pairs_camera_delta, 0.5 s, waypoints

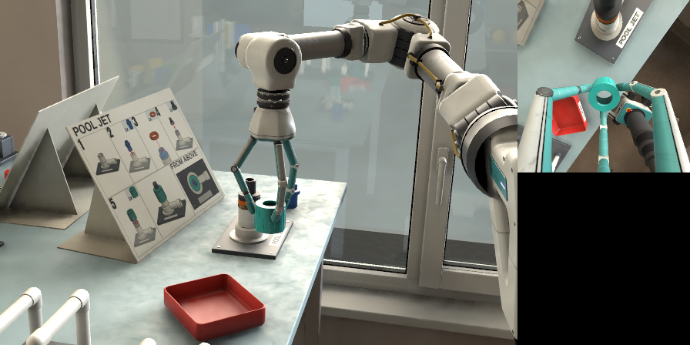R 21 72 1401, -2 95 31, 98 9 -20, 49, tips 0 -31 198, 27 17 199, -26 15 198. Base. Camera 638, 2 -95 -31

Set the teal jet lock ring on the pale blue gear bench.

position x=-2 y=+37 z=+13 rotation rx=+0.0 ry=+0.0 rz=+0.0 grip=-15 thumb thumb_x=+1 thumb_y=+35 thumb_z=-10 index index_x=-49 index_y=-30 index_z=-26 middle middle_x=+46 middle_y=-24 middle_z=-22 | base forward=+0 left=+0 turn_left=+0.0
